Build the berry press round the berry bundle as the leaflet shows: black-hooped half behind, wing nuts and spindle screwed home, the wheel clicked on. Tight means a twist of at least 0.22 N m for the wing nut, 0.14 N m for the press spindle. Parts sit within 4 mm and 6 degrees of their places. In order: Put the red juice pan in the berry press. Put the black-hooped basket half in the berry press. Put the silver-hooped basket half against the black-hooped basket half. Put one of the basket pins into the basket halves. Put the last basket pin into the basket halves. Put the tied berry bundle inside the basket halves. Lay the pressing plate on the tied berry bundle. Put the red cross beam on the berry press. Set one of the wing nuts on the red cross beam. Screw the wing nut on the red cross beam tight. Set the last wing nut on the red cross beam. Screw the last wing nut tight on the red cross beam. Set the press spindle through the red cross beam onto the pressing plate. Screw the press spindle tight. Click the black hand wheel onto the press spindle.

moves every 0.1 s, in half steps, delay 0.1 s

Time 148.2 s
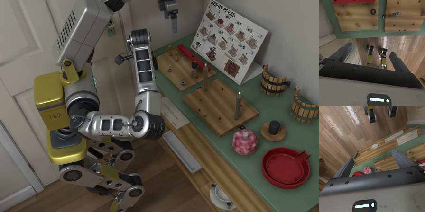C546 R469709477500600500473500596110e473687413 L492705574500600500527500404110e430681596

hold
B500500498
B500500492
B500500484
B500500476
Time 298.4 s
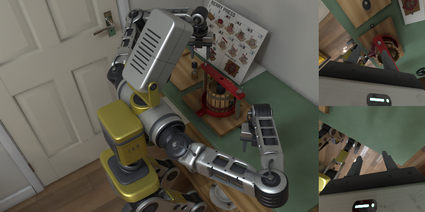C546 R564764439500600500597500475058e556706367 L521740558500600500599500485058e451699578

L459502553500462500500
L460502550500462502500
L462504550500462502500
L466512547500462500500e460508503
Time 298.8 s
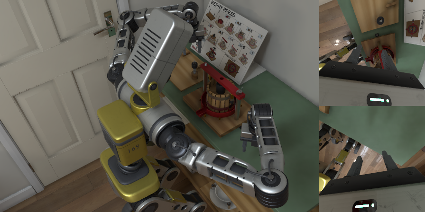C546 R564764439500600500597500475058e556706367 L512740569500600500599500513058e441702580

L465522543500462500500e457508502
L466532539500462500500e464518502
L470540538500462500500e466522502
L472544537500462500500
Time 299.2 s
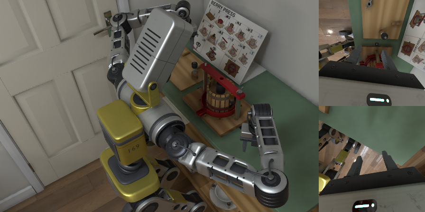C546 R564764439500600500597500475058e556705367 L505745578500600500591500541058e433705580

L473544535500462500500
L473544535500462500500
L472546537500462500500
L471546535500462500500
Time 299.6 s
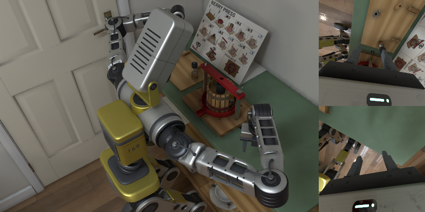C546 R564764439500600500597500475058e556705367 L499755586500600500576500565058e426709580

L471546535502462500500
L471544535502462500500
L471544535500462502500
L471546535500460500500
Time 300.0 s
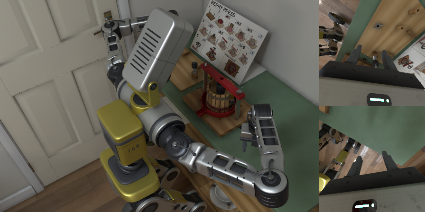C546 R564764439500600500597500475058e556705367 L492765594500600500554500584058e421713579

L471548535500462500500
L473550533500466500500
L480550527500472500500
L489540517500484500500
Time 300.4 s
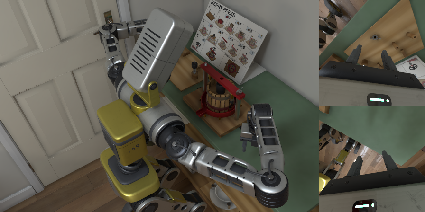C546 R564764439500600500597500475058e556705367 L487776601500600500529500596058e418716578

L495528507500494500500
L500514502
L500506500
hold
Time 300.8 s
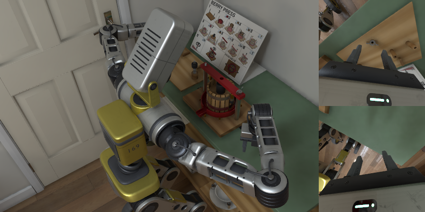C546 R564764439500600500597500475058e556705367 L486781603500600500524500597058e419717578

hold
hold
L498516502502494500500
L497534503502488500500
L495546503500488500500
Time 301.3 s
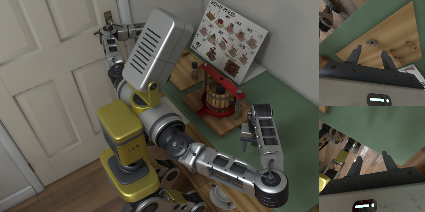C546 R564764439500600500597500475058e556705367 L485783603500600501522499598058e419717578

L496550501500492500500
L500542500
L502528500
L500514500
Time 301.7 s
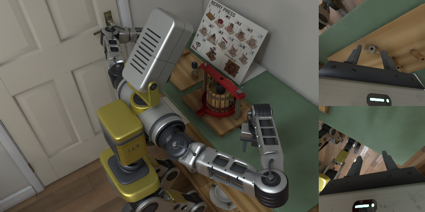C546 R564764439500600500597500475058e556705367 L485793603500600500517500599058e420719579

hold
hold
L500500500500500500460
L500500500500500500460
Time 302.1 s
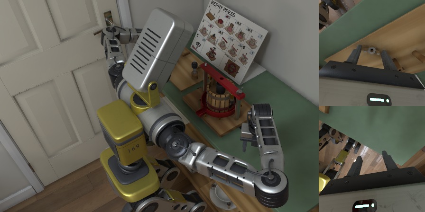C546 R564764439500600500597500475058e556705367 L485794603500600501517499599055e420719579

L500500500500500500460
L500500500500500500490
L500500500500500500490
L500500500500500500490
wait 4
L500484500
L500468500
